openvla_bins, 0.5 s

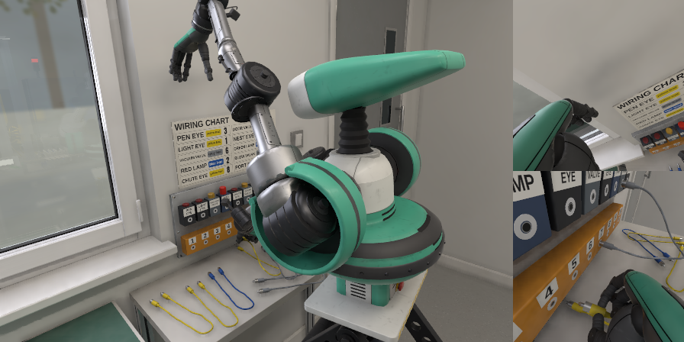R -54 276 1254, -34 77 54, 67 -20 71, 0, tips 18 38 105, 18 60 107, 6 45 63, -10 43 56, -22 42 51. L -179 -277 943, 2 96 29, 79 16 -59, 96, tips 15 12 123, 21 -106 124, 4 -106 125, -13 -107 122, -28 -104 102. Base. Camera 666, -5 -96 -27

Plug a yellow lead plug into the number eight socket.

152 101 137 120 140 130 0 128 128 128 128 128 128 128 128 128 128 128 128 128 128 128 128 128 128 128 128 128 255 128 128 128 128 128 128 128 128 128 128 128 128 128 128 128 128 128 128
